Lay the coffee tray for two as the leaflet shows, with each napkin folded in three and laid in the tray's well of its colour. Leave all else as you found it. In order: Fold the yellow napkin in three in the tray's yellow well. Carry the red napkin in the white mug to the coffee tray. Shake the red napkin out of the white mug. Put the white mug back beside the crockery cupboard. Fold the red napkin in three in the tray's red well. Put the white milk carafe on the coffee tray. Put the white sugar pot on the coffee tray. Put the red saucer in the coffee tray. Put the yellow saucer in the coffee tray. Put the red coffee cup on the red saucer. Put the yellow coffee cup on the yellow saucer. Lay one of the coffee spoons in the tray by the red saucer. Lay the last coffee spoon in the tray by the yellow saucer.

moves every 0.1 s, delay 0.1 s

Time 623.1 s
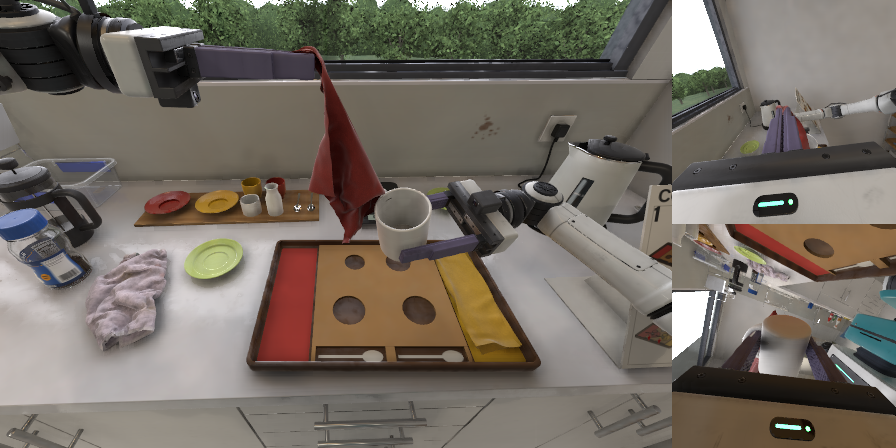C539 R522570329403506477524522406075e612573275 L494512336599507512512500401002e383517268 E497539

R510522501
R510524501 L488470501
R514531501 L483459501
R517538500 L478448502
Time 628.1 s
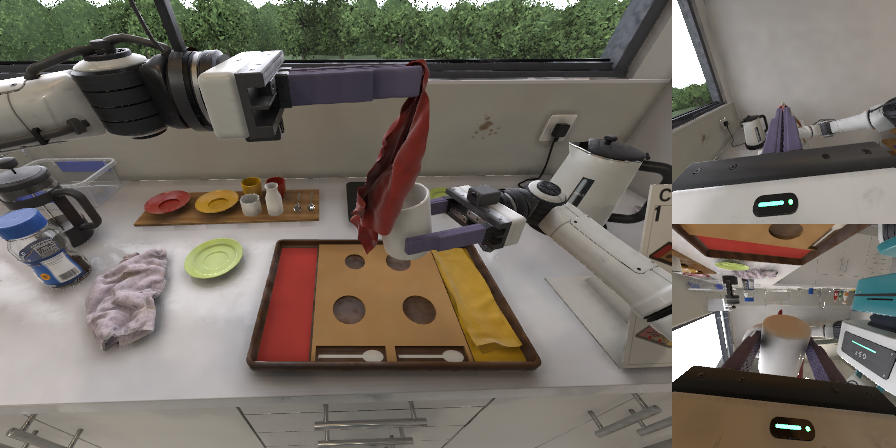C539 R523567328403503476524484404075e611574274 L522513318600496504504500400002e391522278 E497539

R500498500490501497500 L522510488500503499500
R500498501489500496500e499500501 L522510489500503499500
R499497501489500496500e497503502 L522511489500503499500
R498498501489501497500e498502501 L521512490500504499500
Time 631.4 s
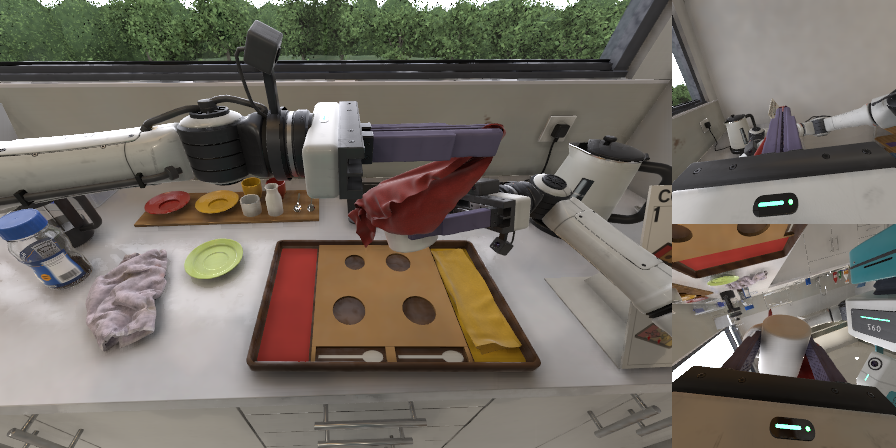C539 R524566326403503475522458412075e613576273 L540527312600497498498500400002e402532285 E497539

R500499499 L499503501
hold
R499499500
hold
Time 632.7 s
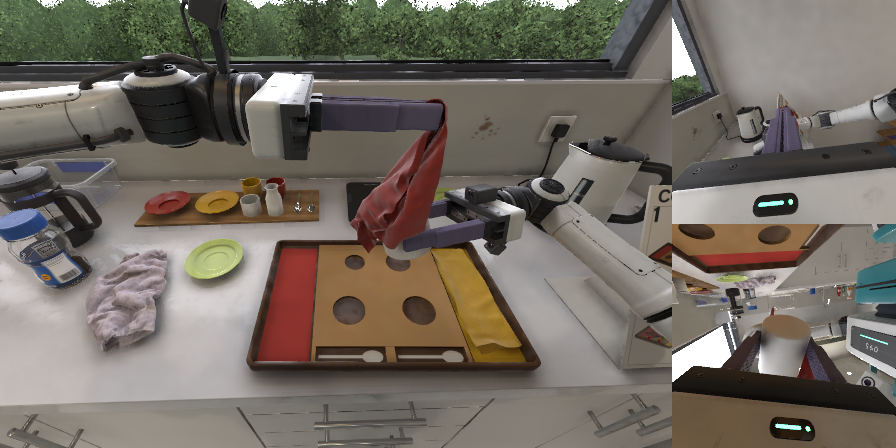C539 R523571327403507477520477405075e612578273 L525523321600505503503499400002e395521277 E497539

R498506501509500500500 L474501518500497506500
R498506500508500501500 L474504518500497506500
R498506500507500501500 L474506519499497506500
R498505501507500501500 L474508518499497506500
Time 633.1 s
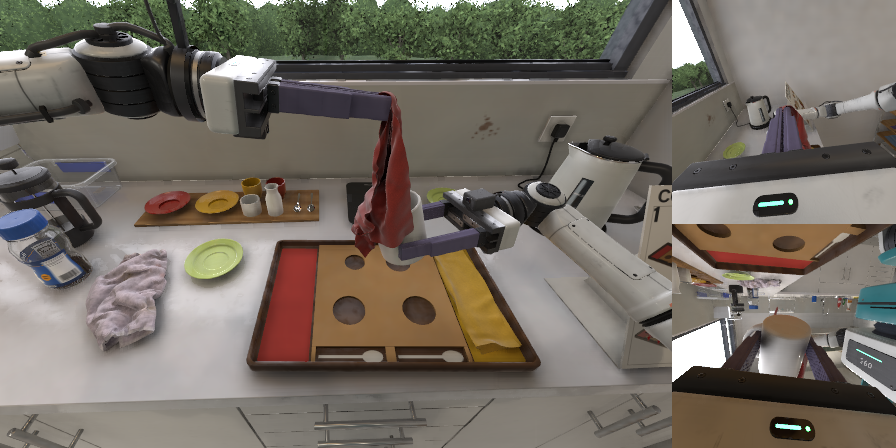C539 R522574328403509478521489403075e612580272 L514524329599514508508499400002e392516273 E497539

R499504501507501501500 L474508518500498506500
R499505501507501501500 L474507518500498506500
R499505501507500500500 L475509517499497506500
R499505501507500500500 L476511516499497505500
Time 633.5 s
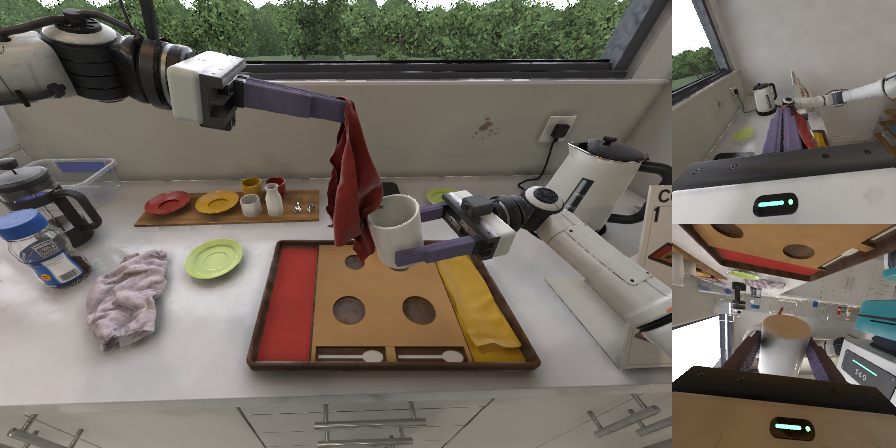C539 R522577328403511480520500402075e611581272 L502528337597523511512499401002e390514270 E497539

R499503501505500501500 L478514514500497504500
L480518511500498502500
R500500500501500500500 L481522509500498501500
L482524507500497500500
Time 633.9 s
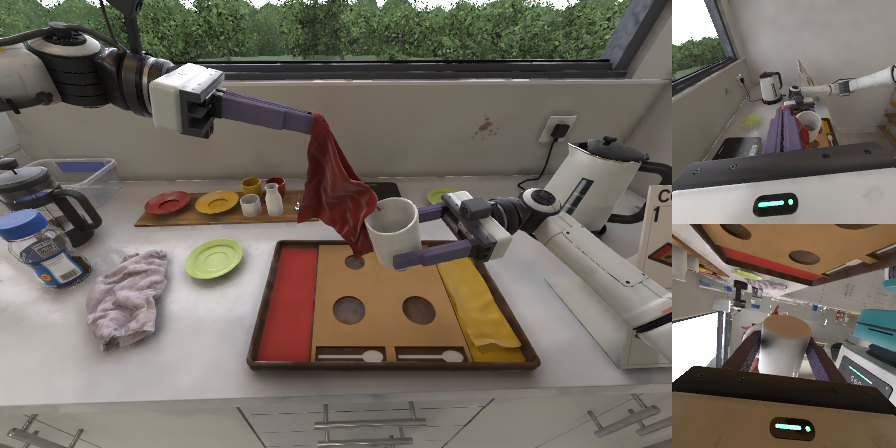C539 R521578329403511481520505402075e611581272 L493536342595527514515500401002e387517269 E497539

L483525507500497500500
L484525507500497500500e494509497
L484526507
L485526506500498501500
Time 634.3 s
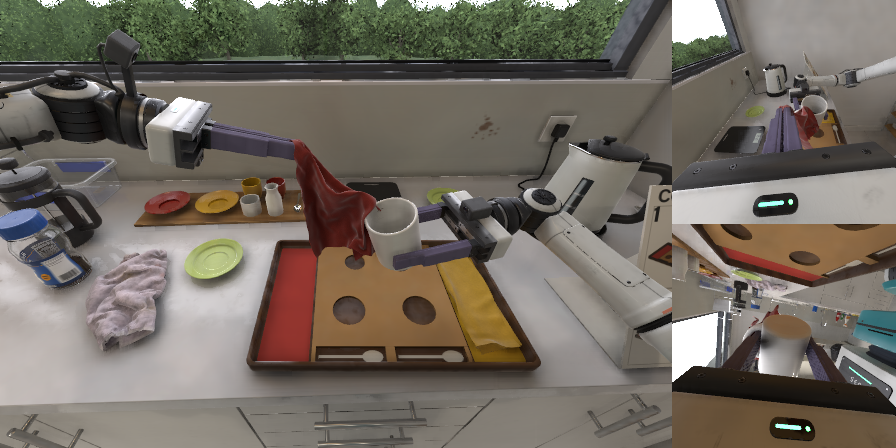C539 R522578328403511481520505402075e611581272 L486547345595526518519499402002e384522268 E497539

L488527505500497501500
L492528504
L496529502500499500500
L500530500
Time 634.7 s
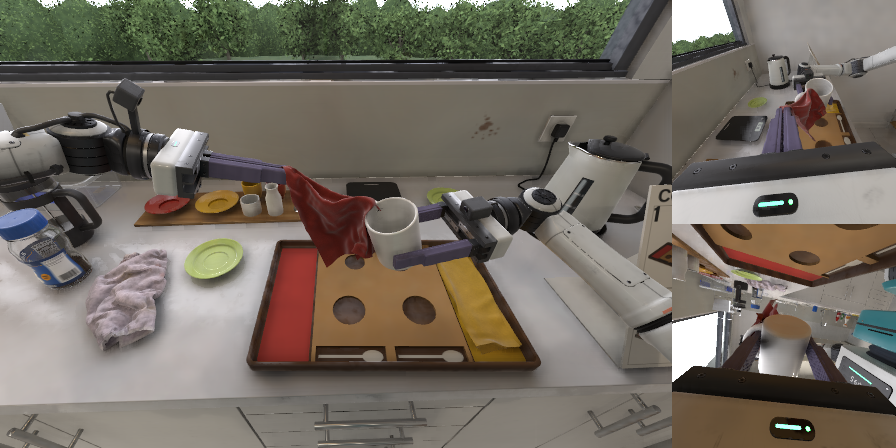C539 R520573331403511481520505402075e610577274 L481555349594527521522499402002e381524270 E497539

L502530499
L503530499
L504530500
L504528499
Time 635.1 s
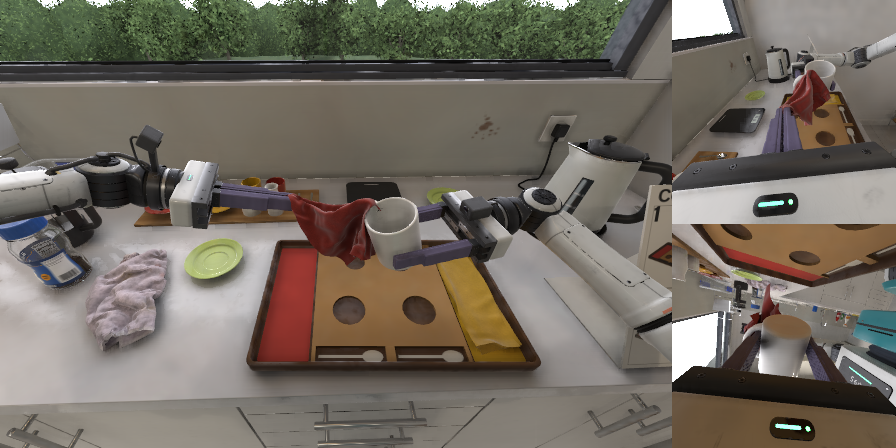C539 R520576330402511481519505402075e610579272 L482570348594527520521499402002e382533271 E497539

L503521499
L502513500
hold
hold
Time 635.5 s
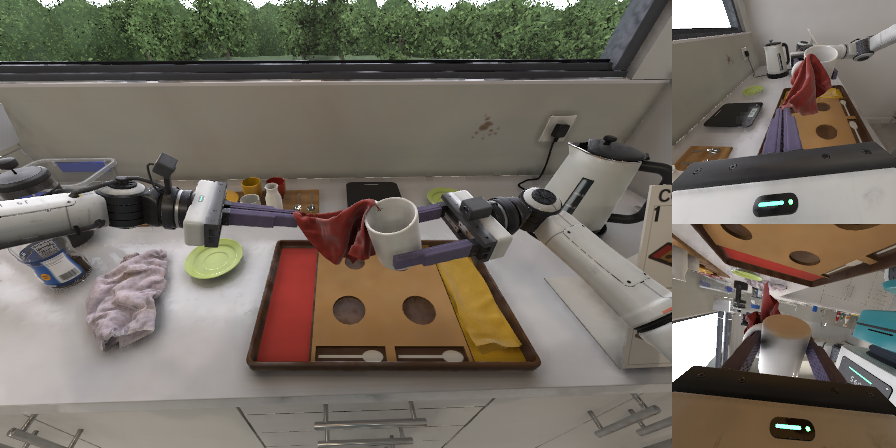C539 R520576330402511481519505402075e610579272 L483577348594527520521500402002e382536272 E497539

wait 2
L500500500500500500540
L500500500500500500540
L500500499500500500540
L500500499500500500540
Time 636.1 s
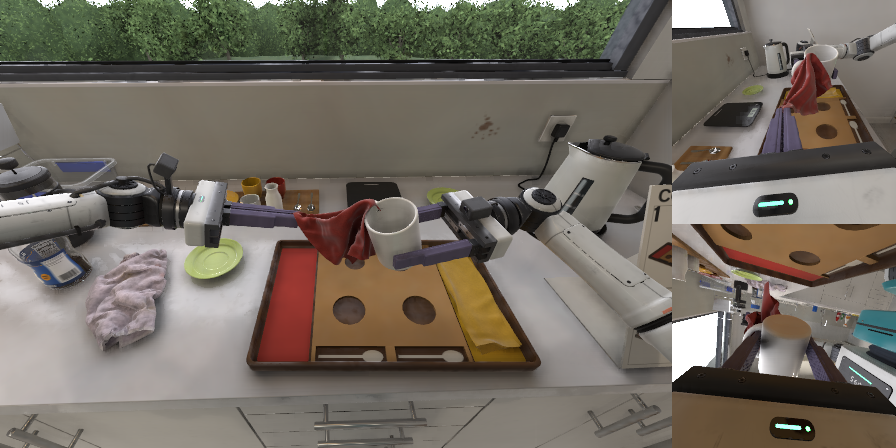C539 R520576330402511481519505402075e610579272 L483577348594527520521500402015e382536272 E497539

L500500500500500500540
L500500500500500500524
hold
hold
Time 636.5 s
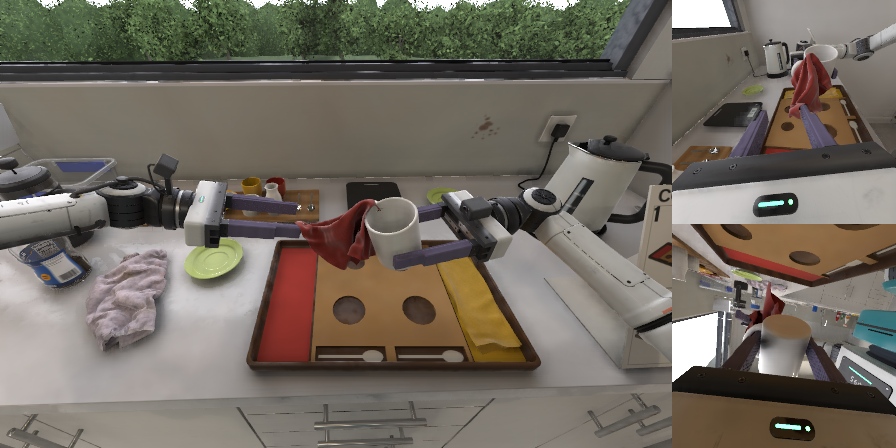C539 R520576330402511481520505402075e609579272 L483577348594527520521500402060e382536272 E497539

hold
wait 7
L499500500
L498500499
L496500498
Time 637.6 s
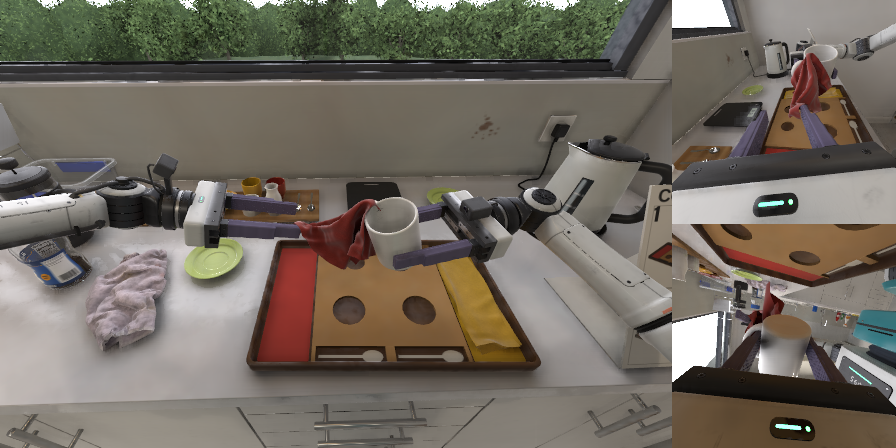C539 R520576330402511481519505402075e610579272 L483577348594527520521500402060e382536272 E497539

L495499498
L494499498
L494499498
L495499498
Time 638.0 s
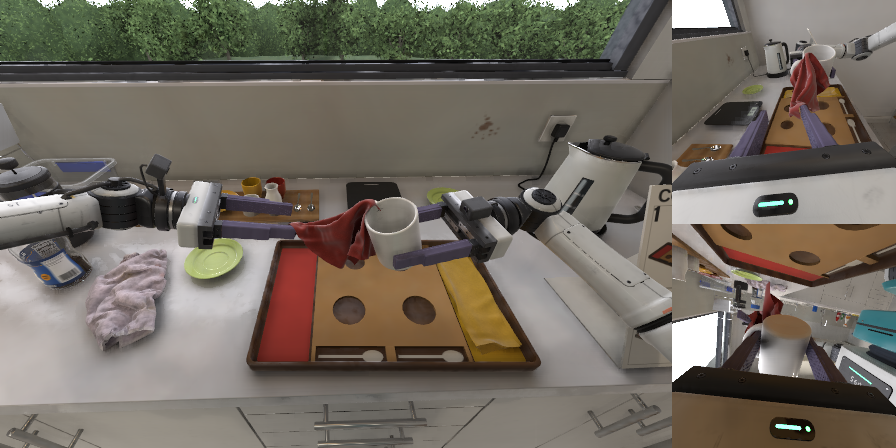C539 R520576330402511481519505402075e610579272 L480577347594527520521500402060e381536271 E497539

L495499498
L495500497
L495500497
L495499498
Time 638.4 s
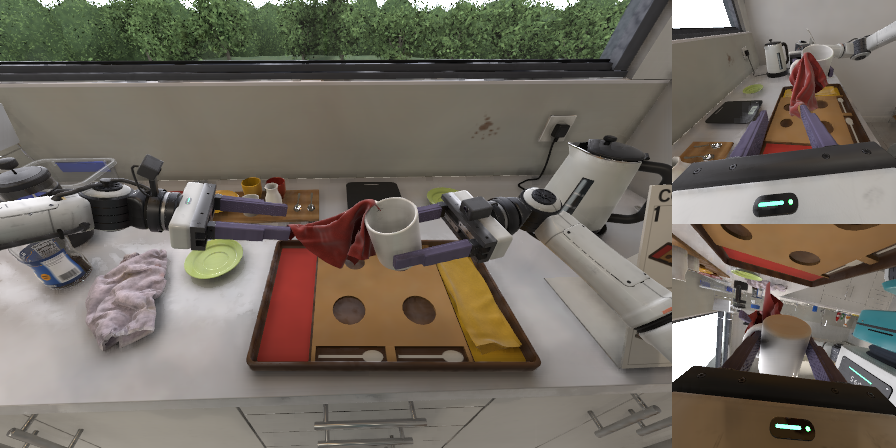C539 R520576329402511481519505402075e609579272 L478576346594527520521500402060e379536269 E497539

L495499498
L495499497
L495499497
L494499498
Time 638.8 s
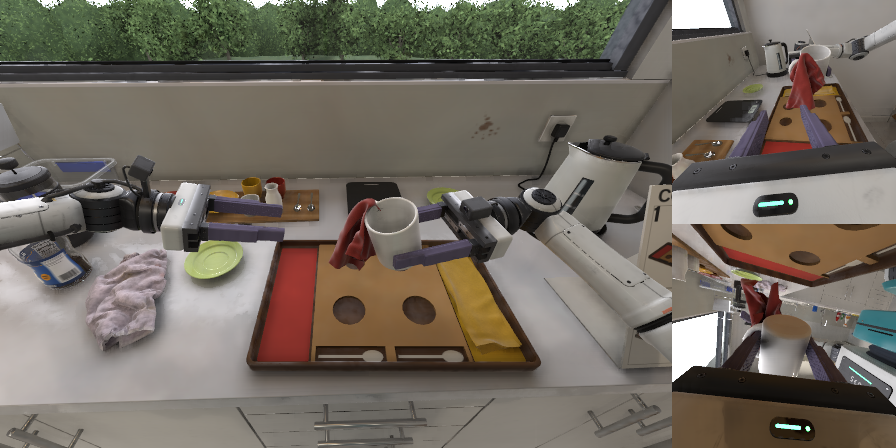C539 R520576329402511481520505402075e610579272 L476576345594527520521500402060e378536267 E497539

L494499498
L495500498
L495500497
L496500497
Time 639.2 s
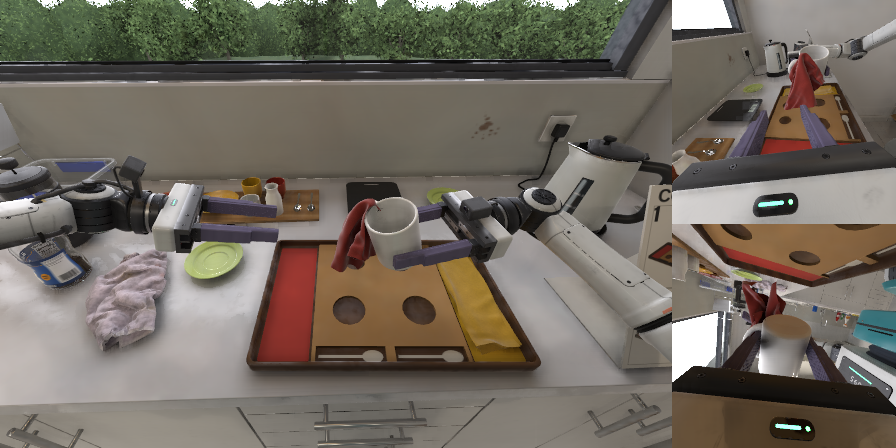C539 R520576330402511481519505402075e610579272 L473576344594527520521499402060e377536266 E497539

hold
L499500500
hold
hold
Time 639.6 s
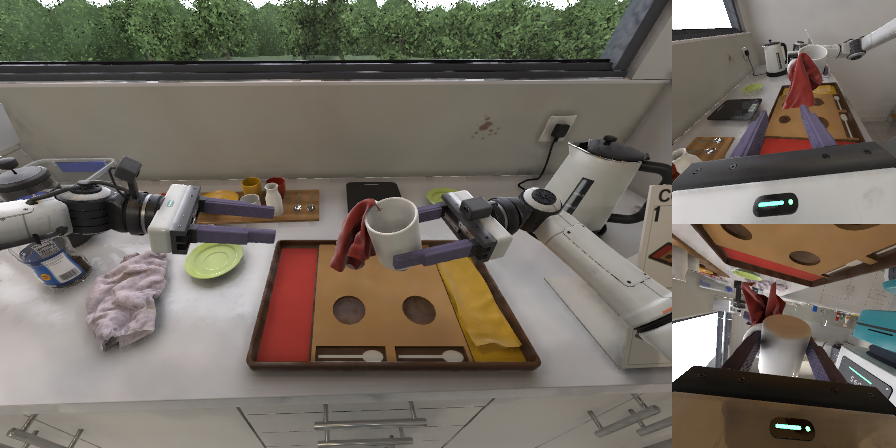C539 R520576330402511481519505402075e609579272 L473576344594527520521500402060e377536265 E497539

hold
hold
hold
hold
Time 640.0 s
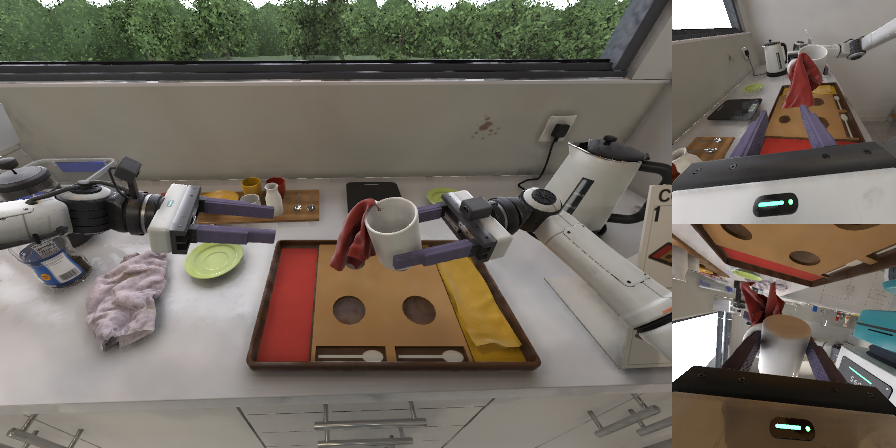C539 R520576330402511481519505402075e610579272 L473576344594527520521500402060e377536265 E497539

hold
hold
hold
hold
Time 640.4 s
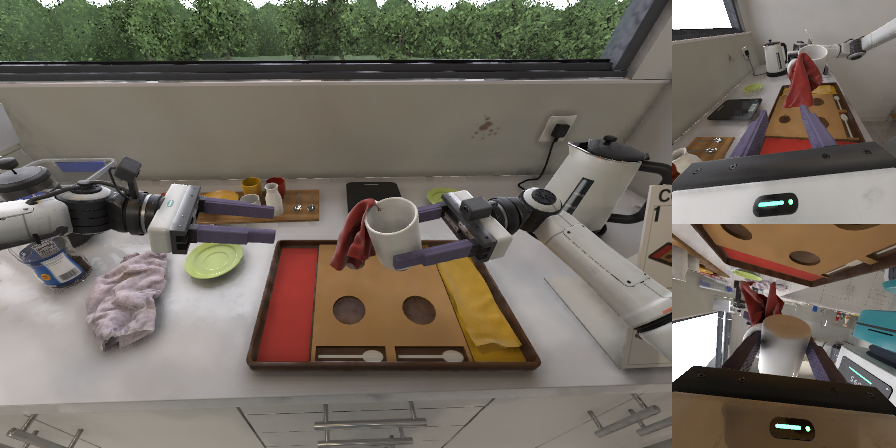C539 R520576330402511481519505402075e610579272 L473576344594527520521500402060e377536265 E497539

hold
hold
L500498499502501500500
L501497499505503501500
R500500499499500500500 L501495498509505503500
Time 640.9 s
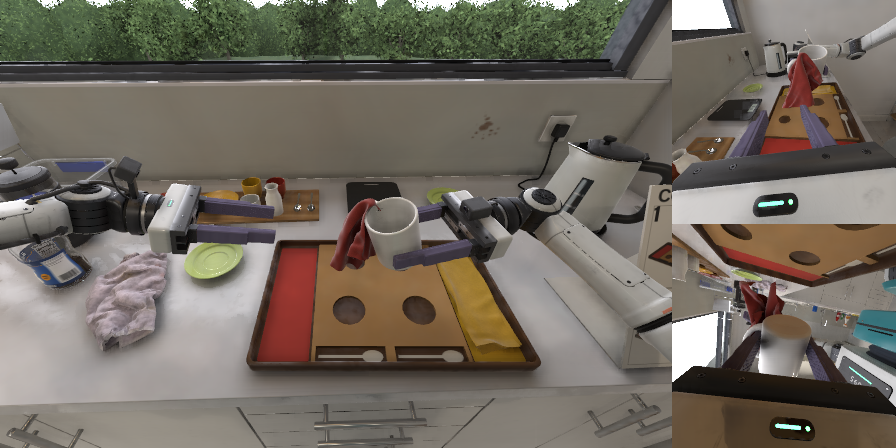C539 R520576330402511481519505402075e610579272 L473575343594527520520502402060e377536266 E497539

R500500498 L502493497513507504504
R500500498499500500500 L503491496515508504500
R500499499499500500500 L503491496515509504500e503496504
R500500499498500500500 L503491497516509504500e504494505
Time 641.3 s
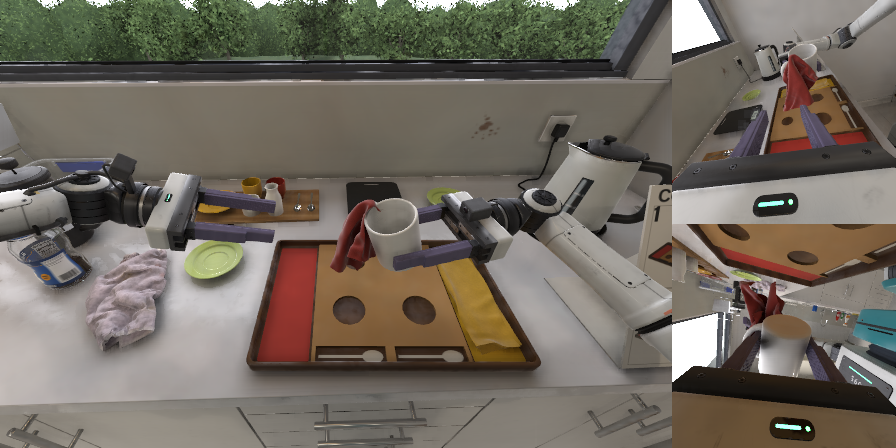C539 R520576329402511481519503402075e610579272 L474572342595529515509522403063e377535267 E497539

R500500499 L503492497516509504500
R500500498499500500500 L502492496515509504500
R500499498499500500500 L502491496516510504504
R499500498499501500500 L503492496516510503500
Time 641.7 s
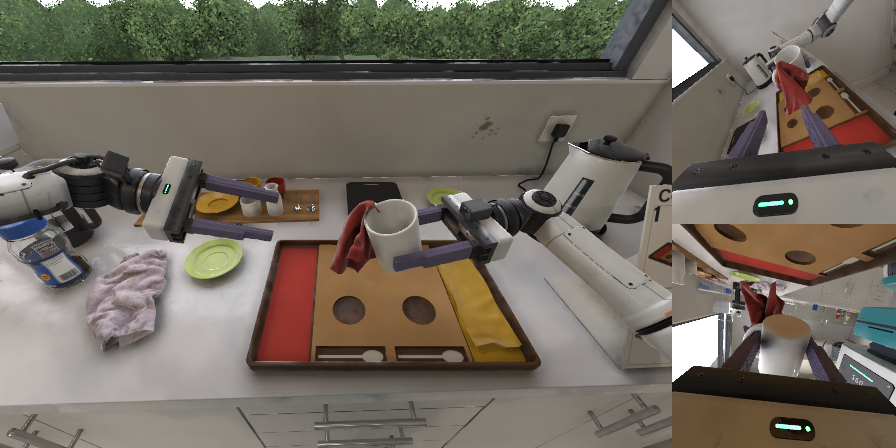C539 R520576328403511481519501402075e610579271 L475569340594532509494545411068e379533268 E497539

R499500499499501500500 L504493497515509503500
R500500499499500500500 L504493496515509503500
R500499499498500500500 L504492497516510503500
R500499499 L504493497515510503500
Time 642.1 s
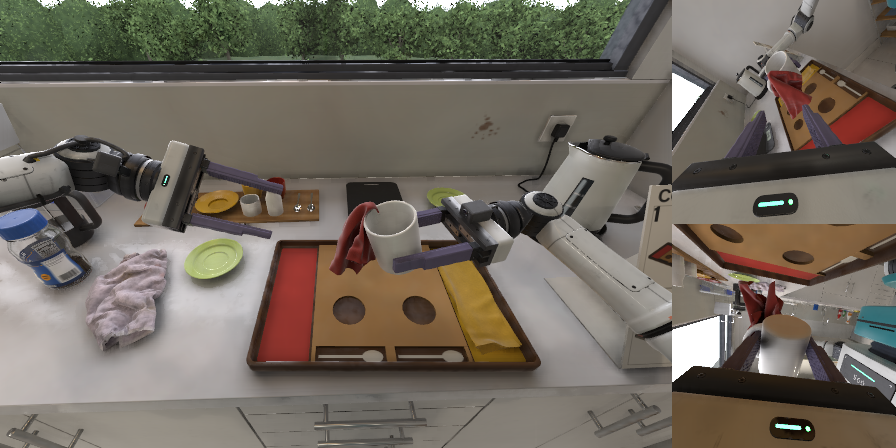C539 R521579327403511481519499402075e612581270 L477568337594535504479564426068e382535268 E497539

R500500498499500500500 L504493497515510503504
R500500498499500500500 L505493496515510503500
R500500499499500500500 L505493496515510503500
R500500499498500500500 L505494497515510502500
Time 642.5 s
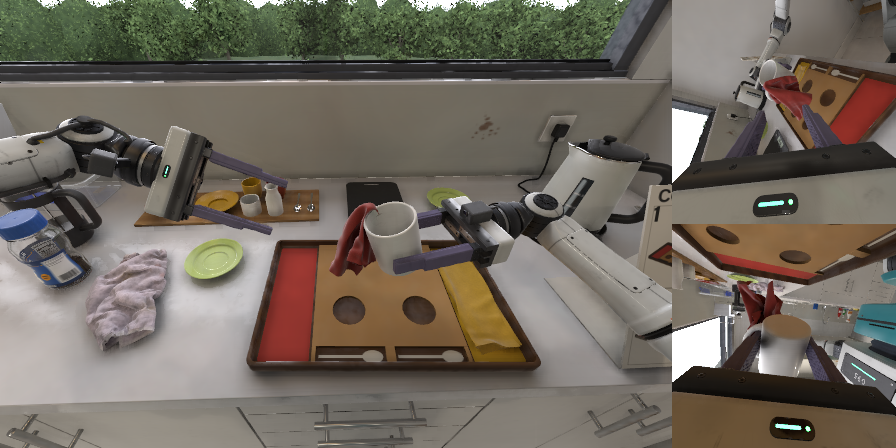C539 R521579326403511481519497402075e613581270 L479565336592539498466578447068e384533271 E497539

L505494497515510502500
R500500498499500500500 L505494497515510502500
R500499498499500500500 L506494496515511502504
R499499498499500500500 L506495497515511502500
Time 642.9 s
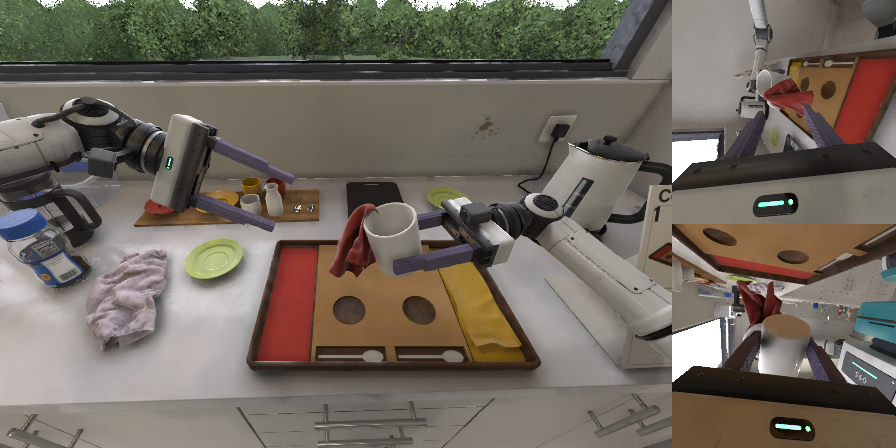C539 R521579326403511481519495402075e613581269 L482562334590543493456586472076e387532273 E497539

R499500498499500500500 L505496497515511502500e506494505
R500500498498500500500 L505495497515511501500e506494505
L506495496515511501500
R500500499499500500500 L507496497514511501500
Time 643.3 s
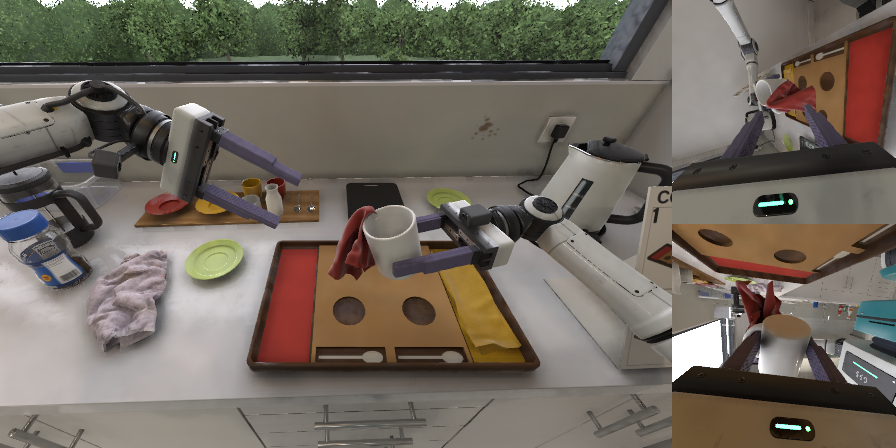C539 R521579325403511480519493402075e613582269 L484561333587548488452588501076e389531276 E497539

R500500498499500500500 L506497497514512502504
R500500498499500500500 L506497497514512501500
R500500499499500500500 L507497497514512501500
R500500499498500499500 L507497498514511501500
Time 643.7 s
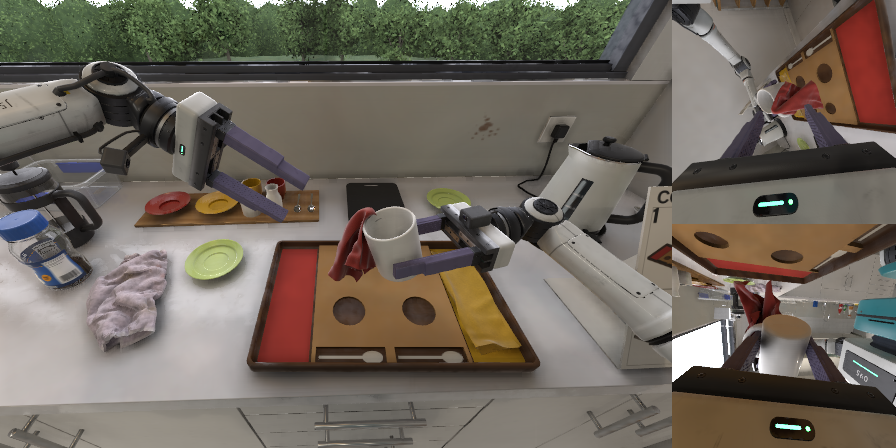C539 R521580324403511480519491402075e613582269 L487560332584553484453584528079e393530279 E497539

L508497497514512501500
R500499499499501500500 L508497497514512501500
R500500498 L508498497514512501504
R500500498499500500500 L507498497513513501500
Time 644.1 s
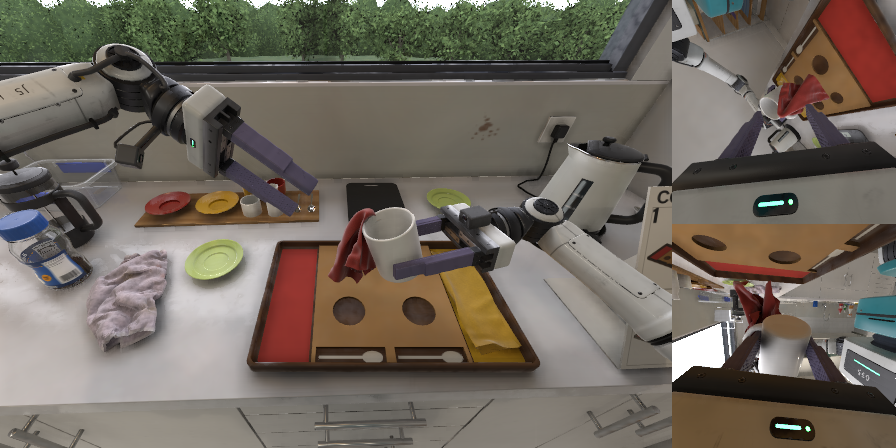C539 R521580324403511481518489402075e614581268 L490559331579558481459574554084e397529281 E497539

R499499499498500500500 L508498498513513501500
R499500499 L508498498514513501500
R500500498499500500500 L508499497513513500500
R500500498499500500500 L508499497513513500500
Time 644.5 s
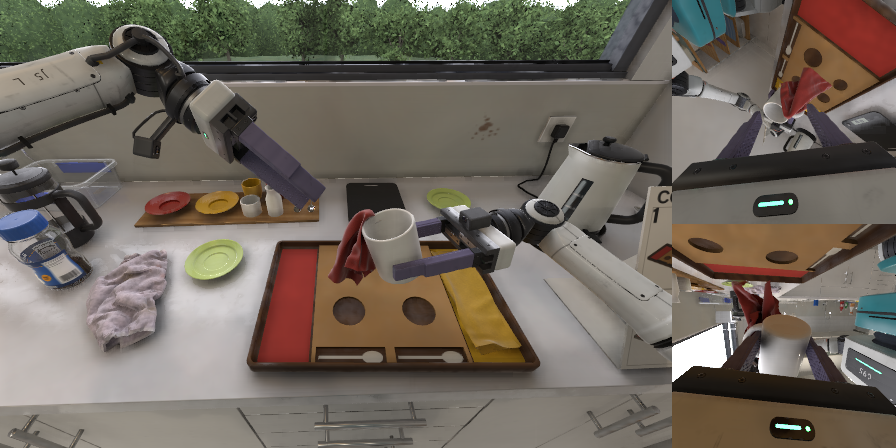C539 R521580323403511481518486403075e614581267 L493558330574563478471560575084e402528284 E497539

R500500499499500500500 L508499498513513501504
R500500499499500500500 L508500497512514501500e512493504
R500500498498500500500 L508500497512514500500
L508500497512514500500
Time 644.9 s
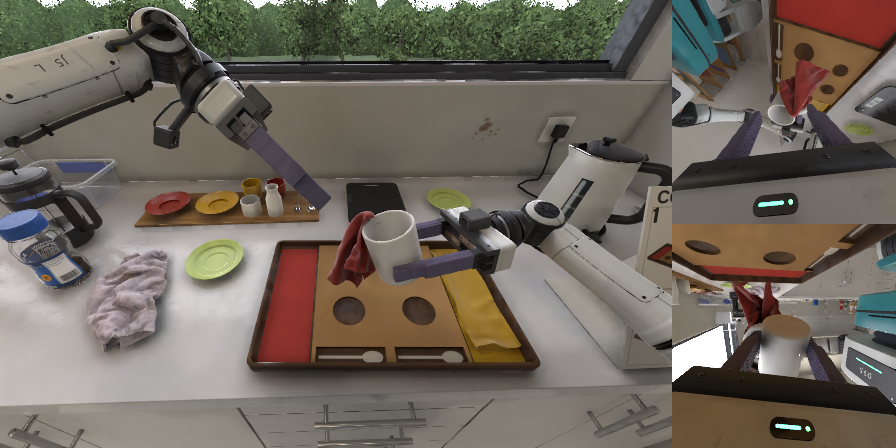C539 R521580323403511480518485403075e615582267 L497558329569568476488544589088e407526287 E497539

R500499499499500500500 L508500497512514501500
R500500498499500500500 L509501498512514501500
R500500498499500500500 L509501498512514500504
R500500498498500500500 L509501498512514500500
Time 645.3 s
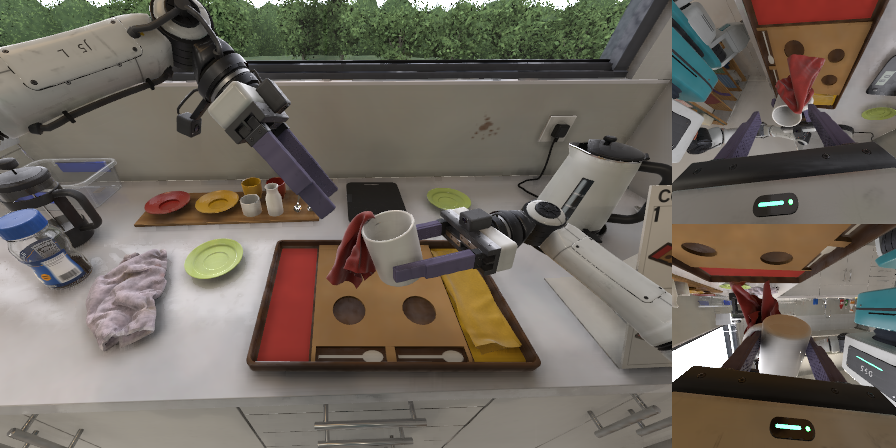C539 R521580322403511480518483403075e615581267 L500558328563573474508526596092e412524289 E497539

L509501498511514501500
R500499499499501500500 L509501498511515501500
R500499498499501500500 L509502498511515500500
R500500498498500500500 L510502497510515500500
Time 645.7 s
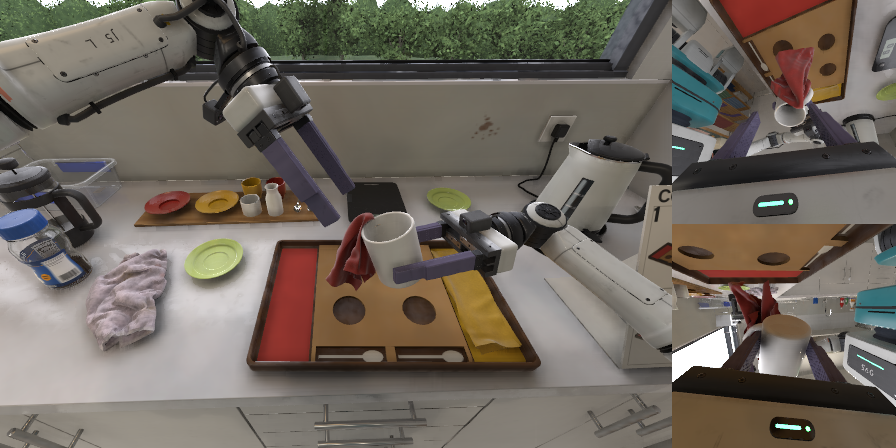C539 R521580321402511481517480403075e616581266 L504558327556578474530510595092e418523291 E497539

R500500499 L510502497510515501504
R500500499499500500500 L511502498511515501500
R500499498499500499500 L510503498511515501500
R499500498499500499500 L510503498510516501500
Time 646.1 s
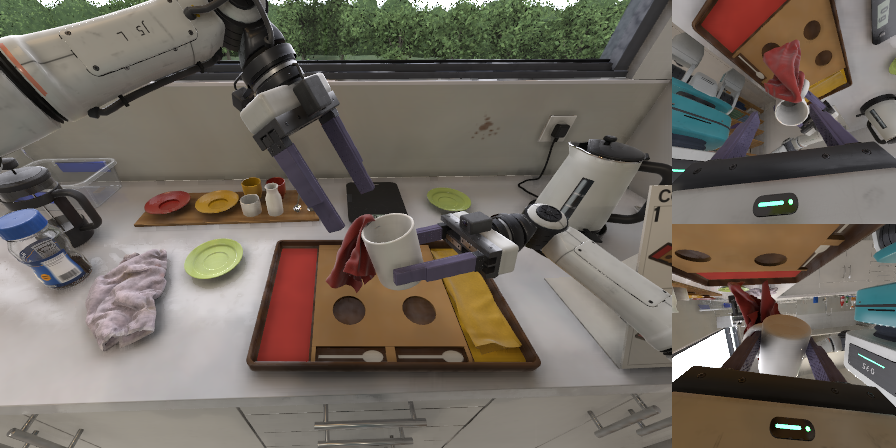C539 R521581321403511480517478404075e616581266 L509559326550583475551495586096e424522292 E497539

R499500499499500500500 L510503498509516501504
R500500499498500500500 L511503498509516501500
R500499498 L511503498509516501500
R500499498499500500500 L511503498508515501500
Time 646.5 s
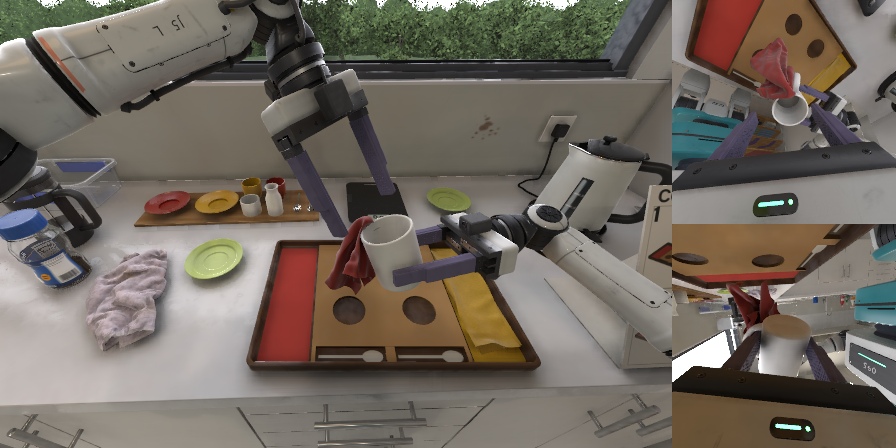C539 R521581320403512480517476404075e616581266 L513561326542587475571485569100e432521293 E497539

R500500499 L509502498507513501500
R500500499499500500500 L505502499505508500500
L502500500502503500500
hold
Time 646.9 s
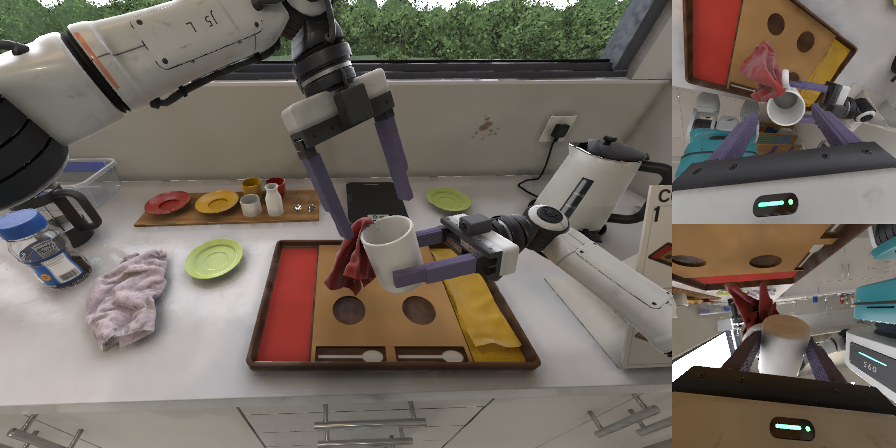C539 R520581319403512480516474405075e616581265 L517562325537590477581480555100e436520294 E497539

L500500500
hold
L500500500501501500500
L502501500502503500500
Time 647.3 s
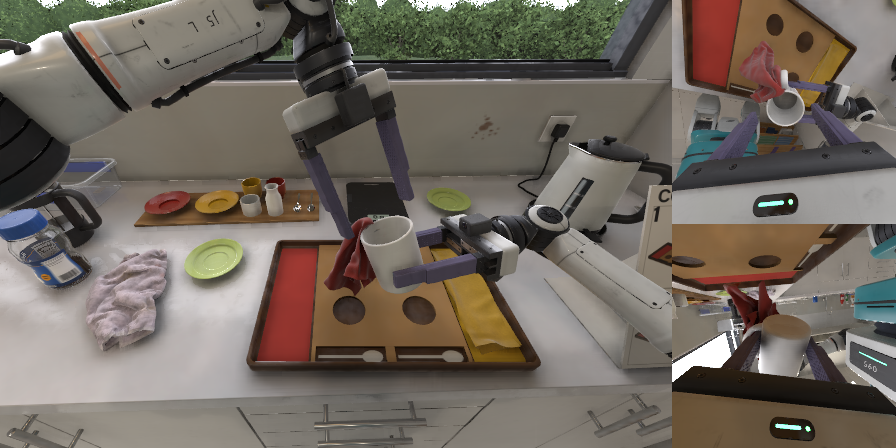C539 R520581319403512480516474405075e616581265 L517562325537590477582480554100e436520294 E497539

L503501499502504500500
hold
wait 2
L501501500
L502504499500500500494
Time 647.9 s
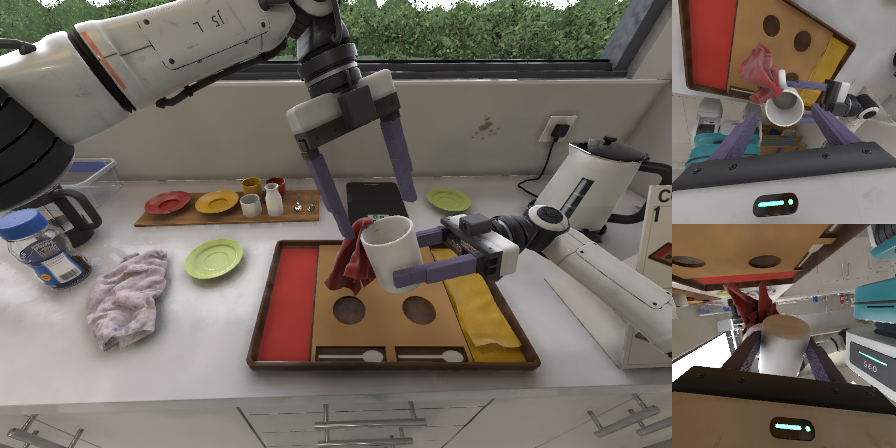C539 R521581319403512480516474405075e616581265 L518562325536590477584480551100e437520294 E497539

L503508498
L504512497500499500500
L504514496500499500504e497502500
Re502497499 L505514496500500500490e498502500
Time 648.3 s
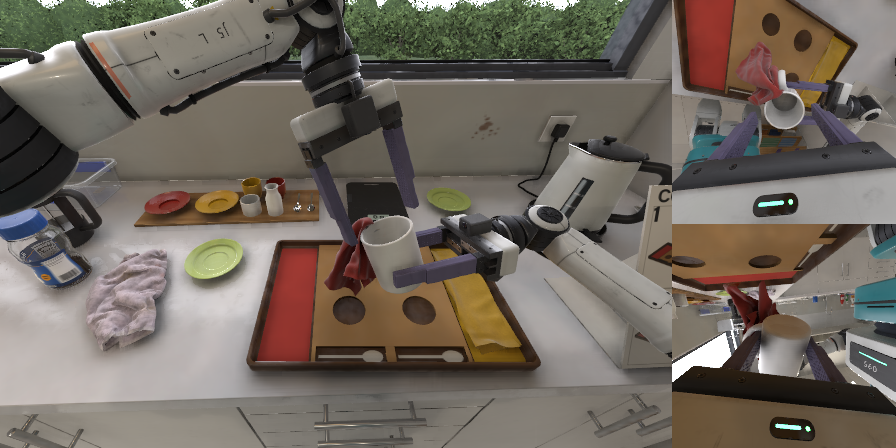C539 R520581319403512480516474405075e616581265 L519566324536590477583480552094e437522294 E497539

L506514496e500505502
L506514496
L506515496
L506514497
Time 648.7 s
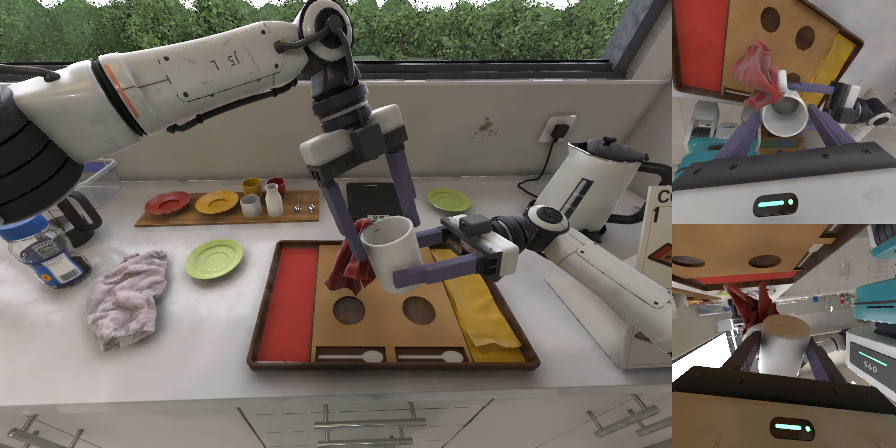C539 R521581320403512480516474405075e617580265 L522573323536591477583480551090e437524295 E497539

L506513497
L505512496
L503509497
L502505499
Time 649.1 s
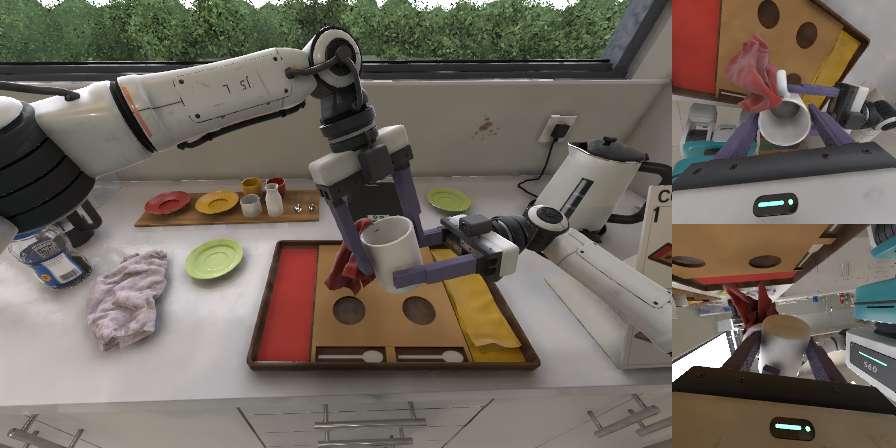C539 R520581319403512480516474405075e617580265 L524578321536591477583480551090e437527295 E497539

L501502499
hold
L500500500
hold
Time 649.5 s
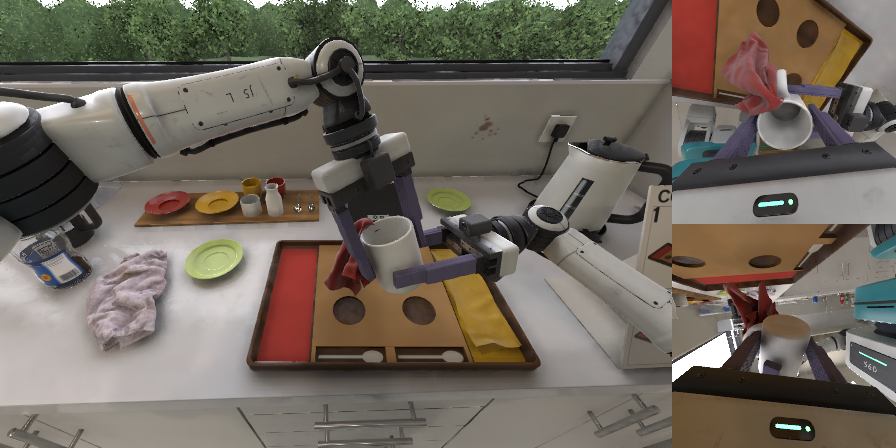C539 R520581319403512480516474405075e617580265 L524579321536590477583480551090e437527295 E497539

L500500500500500500460
L500500500500500500460
L500500500500500500460
L500500500500500500460
L499500499500500500490
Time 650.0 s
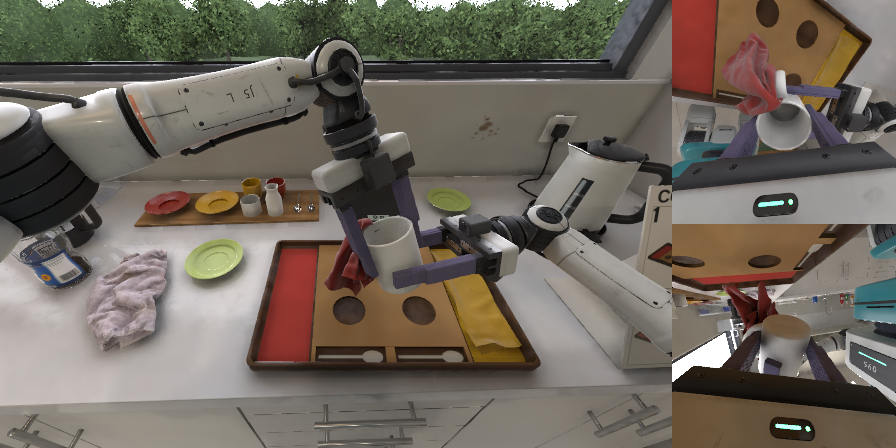C539 R520581319403512480517474405075e617580265 L524579321536590477583479551078e437527295 E497539

L499500499500500500490
L500500499500500501490
hold
hold
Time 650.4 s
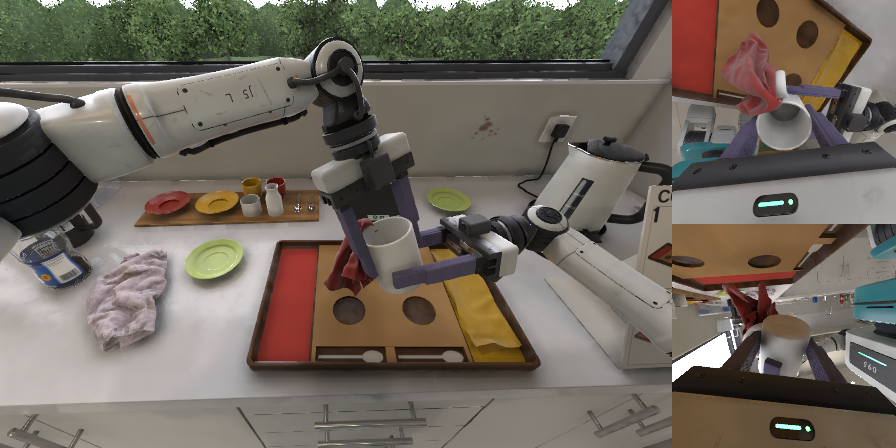C539 R520581319403511480517474405075e617580265 L524579321536591478583480552078e437527295 E497539

R500499500500501500500 L499500500500500500500
hold
hold
L500500500
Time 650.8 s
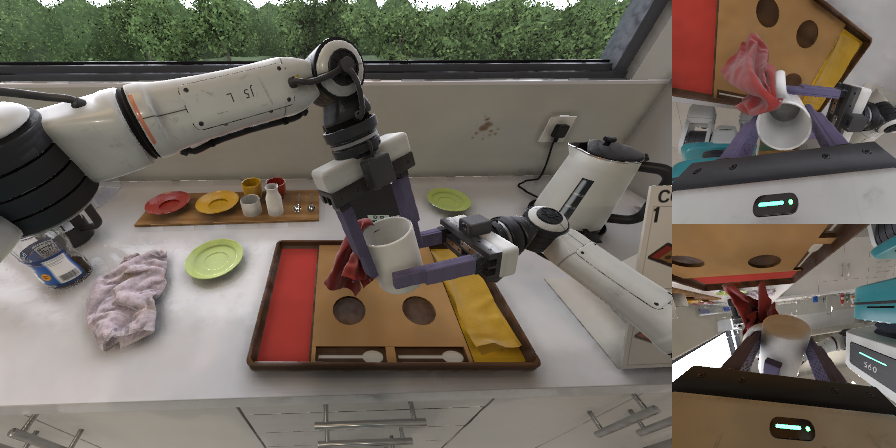C539 R520581319403512480516474405075e617580265 L524579321536591478583480551078e437527295 E497539

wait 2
R501500501500500500514
R501500501500500500507
hold
R500500500
hold
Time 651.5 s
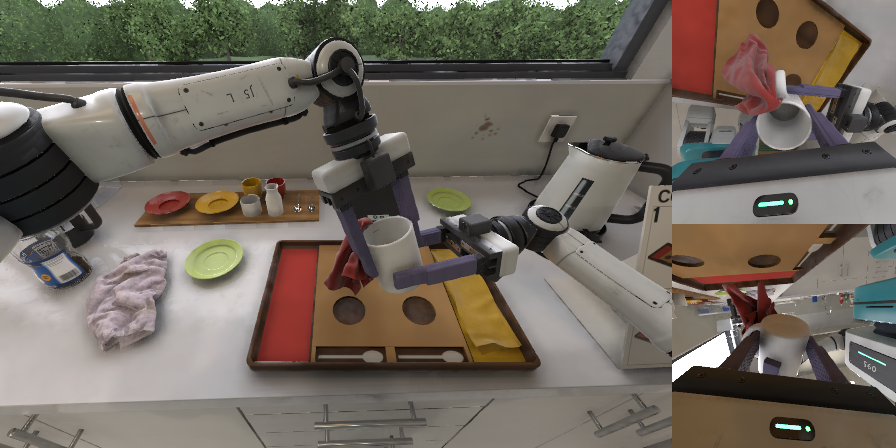C539 R520581319403511479517474405089e617580265 L524580321536591478583479551078e437527295 E497539

hold
hold
hold
hold
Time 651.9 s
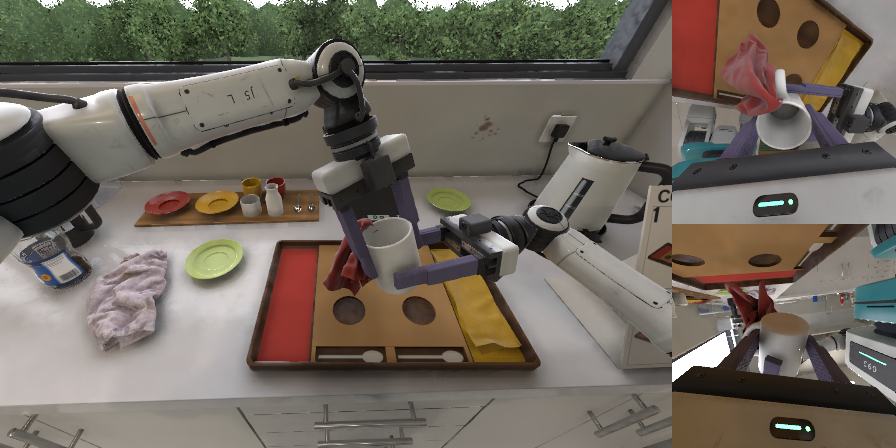C539 R520581319403511480517475405082e617580265 L524580321536591478583480552078e437527295 E497539

R501500500
R502499501499501500503
R504497502
R506495502
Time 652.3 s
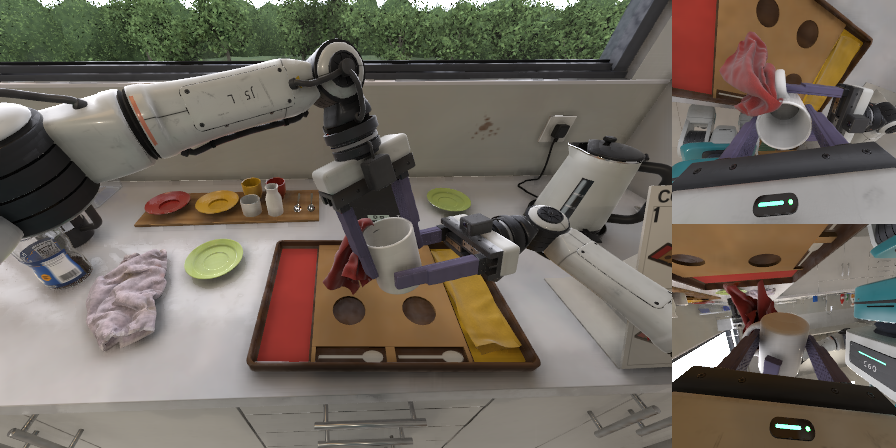C539 R521580320403511480516474405082e617580265 L525580321536591478583479551078e437527295 E497539

R509495503
R512496503
R514497503
R515497503
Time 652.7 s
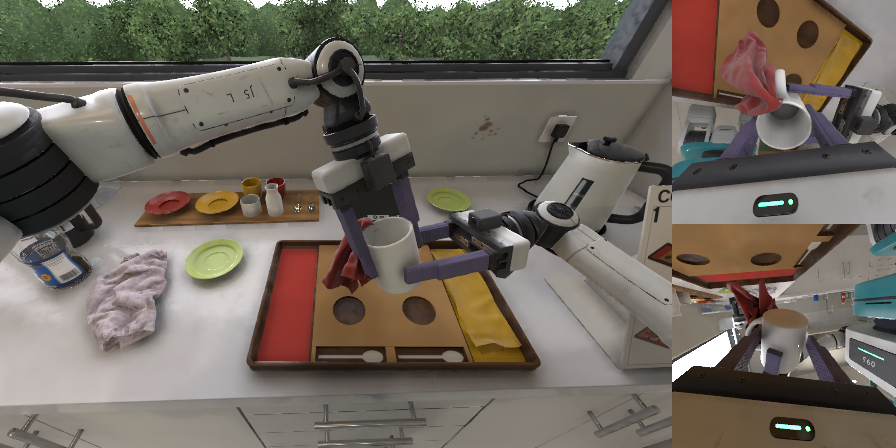C539 R525579321402511481516474405085e618579265 L524579321536591478583480552078e437527295 E497539

R519496505
R522496505
R523496505
R522496505
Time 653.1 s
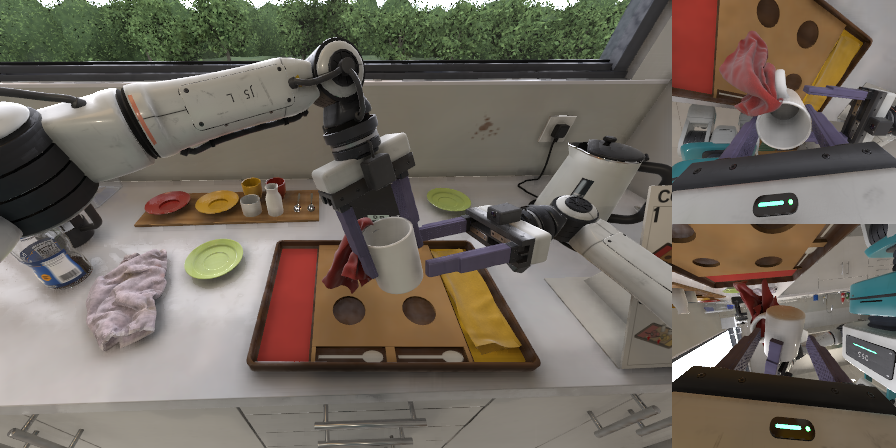C539 R534577323402511481516474405085e620576264 L524579321536591478583480552078e437527295 E497539

R517497504
R511498502
hold
hold
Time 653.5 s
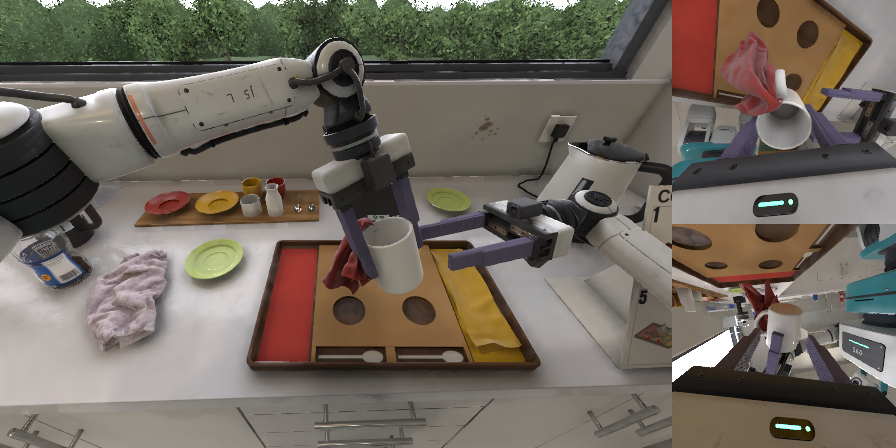C539 R541576325402511481516474405085e621575264 L524580321536591478583480552078e437527295 E497539

hold
R500500500
hold
hold
hold
